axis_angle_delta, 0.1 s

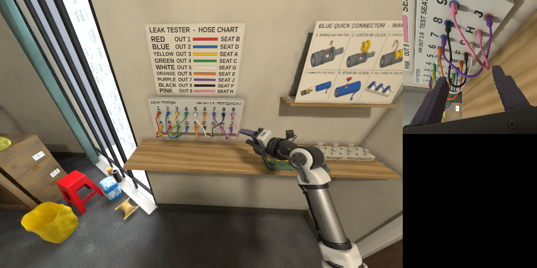R 717 -220 1049, 87 42 -25, 2 -55 -83, 57. Base. Camera 259 -5 1365, 84 -5 -54, -6 -100 0

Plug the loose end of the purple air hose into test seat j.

position: -0.2 3.0 4.0; rotation: -1.00 0.02 0.00 16.5; gripper: 9.0
base: 0.0 0.0 0.0
